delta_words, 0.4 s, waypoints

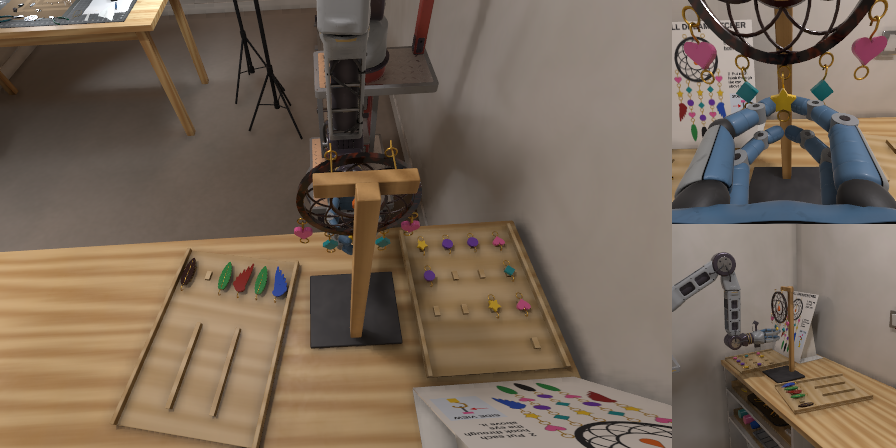R 23 505 299, 6 0 -100, -100 0 -6, 13, tips 18 -14 146, 18 14 146, -18 8 144, -18 -8 144. Base. Camera 1551, -2 83 56, 100 2 0

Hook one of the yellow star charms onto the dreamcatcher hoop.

R up 1 near 7 close 13t500503498i501495498m500501500r500500500 B501500500
